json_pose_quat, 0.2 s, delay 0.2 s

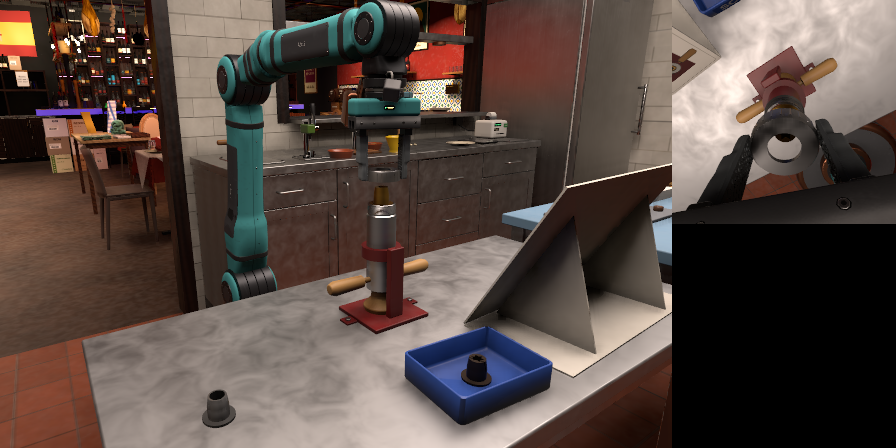R 665 -26 260, 0 -1 -100, -39 -92 1, 59. Base. Camera 1229 -555 380, -77 58 -26, 61 79 -1
{"arm": {"position": [0.665, -0.026, 0.260], "rotation": [0.003, 0.981, -0.196, -0.002], "gripper": 0.059}, "base": [0.000, 0.000, 0.000]}

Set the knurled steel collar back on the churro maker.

{"arm": {"position": [0.666, -0.027, 0.236], "rotation": [0.000, 0.981, -0.194, 0.000], "gripper": 0.049}}
